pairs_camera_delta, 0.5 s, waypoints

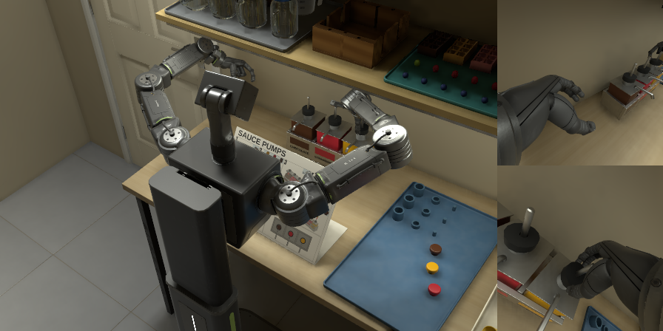R 390 -131 1913, 6 73 68, 61 -56 56, 39, tips 12 12 105, 20 63 105, 5 63 105, -8 36 47, -18 35 43. L -11 -314 2094, 44 89 11, -80 44 -42, 49, tips 13 -8 104, 20 -70 106, 5 -70 106, -8 -34 55, -18 -33 50. Base. Camera 1391, -6 -75 -66

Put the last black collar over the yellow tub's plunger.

R: position x=+0 y=+1 z=+1 rotation rx=-0.1 ry=+0.0 rz=+0.0 grip=+6 thumb thumb_x=+0 thumb_y=-4 thumb_z=+0 index index_x=+0 index_y=+3 index_z=+0 middle middle_x=+0 middle_y=+3 middle_z=+0 ring ring_x=+0 ring_y=-1 ring_z=+1 little little_x=+0 little_y=+0 little_z=+0 | L: position x=+0 y=+0 z=+0 grip=-1 thumb thumb_x=+0 thumb_y=+1 thumb_z=+0 index index_x=+0 index_y=+0 index_z=+0 middle middle_x=+0 middle_y=+0 middle_z=+0 little little_x=+0 little_y=+0 little_z=+0 | base forward=+0 left=+0 turn_left=+0.0
